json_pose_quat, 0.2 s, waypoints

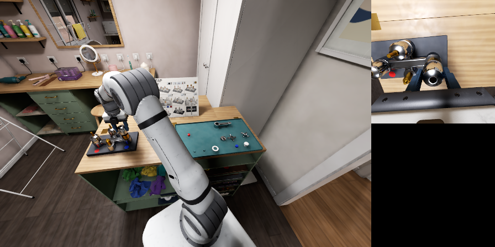R 632 159 132, -1 0 -100, -37 -93 1, 48. Base. Head -31 43. Camera -4 108 657, 63 -38 -68, -51 -86 0
{"arm": {"position": [0.632, 0.159, 0.132], "rotation": [0.004, 0.982, -0.189, -0.005], "gripper": 0.048}, "base": [0.000, 0.000, 0.000], "head": [-0.539, 0.745]}

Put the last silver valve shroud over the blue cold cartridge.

{"arm": {"position": [0.631, 0.158, 0.114], "rotation": [0.003, 0.982, -0.189, -0.004], "gripper": 0.039}, "head": [-0.537, 0.745]}
